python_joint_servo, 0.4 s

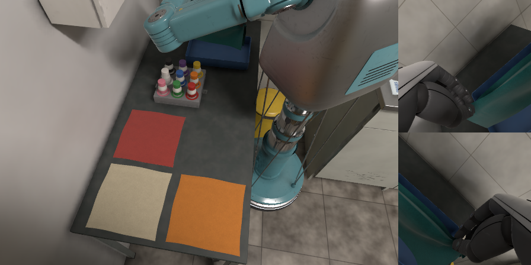R joints 63 -12 -92 84 32 -113 123, 375 84 239, -1 0 -100, 84 -55 -1, 0, tips 16 41 123, 20 54 124, 3 49 124. L joints 44 55 -55 104 57 -53 10, 480 240 239, 0 0 -100, -84 54 0, 2, tips 16 -46 122, 20 -60 125, 4 -66 123. Torso joints 482. Base. Camera -425 640 885, 49 -22 -84, -41 -91 0
right.servo_j([1.107, -0.206, -1.612, 1.464, 0.563, -1.971, 2.143])
right.gripper.move(0.000)
right.move_thumb(0.016, 0.041, 0.123)
right.move_index(0.020, 0.054, 0.124)
right.move_middle(0.003, 0.049, 0.124)
left.servo_j([0.764, 0.952, -0.966, 1.810, 0.996, -0.922, 0.180])
left.gripper.move(0.002)
left.move_thumb(0.016, -0.046, 0.122)
left.move_index(0.020, -0.060, 0.125)
left.move_middle(0.004, -0.066, 0.123)
torso.move(0.482)
base.move(0.000, 0.000, 0.000)

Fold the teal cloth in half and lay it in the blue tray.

right.servo_j([1.052, -0.277, -1.637, 1.444, 0.537, -2.013, 2.198])
right.move_thumb(0.018, 0.057, 0.116)
right.move_index(0.020, 0.043, 0.120)
right.move_middle(0.004, 0.043, 0.121)
left.servo_j([0.681, 1.059, -0.955, 1.900, 0.996, -0.857, 0.194])
left.gripper.move(0.000)
left.move_thumb(0.018, -0.058, 0.116)
left.move_index(0.020, -0.048, 0.120)
